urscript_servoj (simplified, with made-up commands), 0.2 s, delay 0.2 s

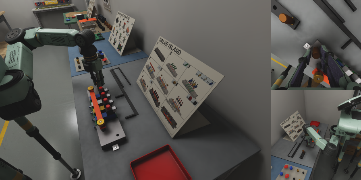R joints -93 109 72 131 64 91 -81, 531 127 72, 0 0 -100, 64 -77 0, 28. Torso joints 616. Base. Camera 501 -524 517, 27 72 -64, 91 -40 -6
servoj([-1.6312, 1.8969, 1.2569, 2.2921, 1.1218, 1.5805, -1.4138])
rq_move(196)
set_torso([0.616])
set_base([0.000, 0.000, 0.0000])

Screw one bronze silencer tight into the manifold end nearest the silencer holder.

servoj([-1.6388, 1.9182, 1.2661, 2.2920, 1.1114, 1.5593, -2.3600])
